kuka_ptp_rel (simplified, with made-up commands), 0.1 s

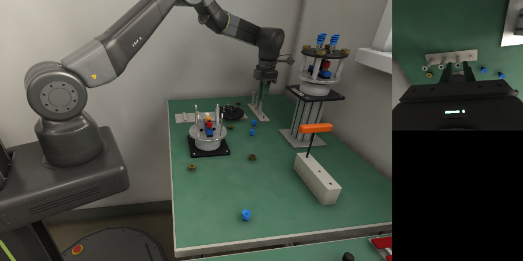R joints -8 66 42 0 71 30, 767 34 903, 1 0 -100, -37 -93 0, 26. Torso joints 490. Base. Camera 119 -612 1259, 40 76 -51, 88 -47 -1

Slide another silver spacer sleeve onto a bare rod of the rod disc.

PTP_REL {A1 -0.02, A2 0.07, A3 0.37, A4 0.00, A5 -0.44, A6 0.02}
